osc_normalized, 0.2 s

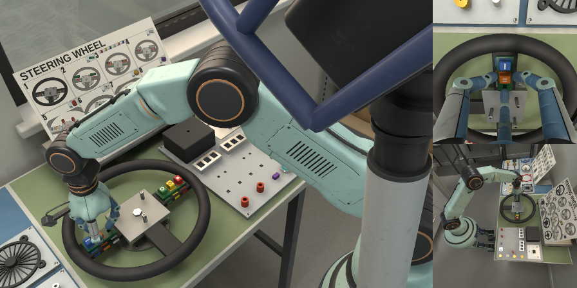R 499 295 73, 1 4 -100, 82 -57 -2, 31, tips 0 -24 147, 21 12 146, -20 11 146. Base. Camera -84 494 823, 51 -53 -68, -75 -66 -5

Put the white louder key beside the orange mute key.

[0.000, 0.000, 0.026, 0.000, 0.000, 0.000, 0.56, 0.000, 0.000, 0.000, 0.000, 0.000, 0.000, 0.000, 0.000, 0.000, 0.000, 0.000, 0.000]
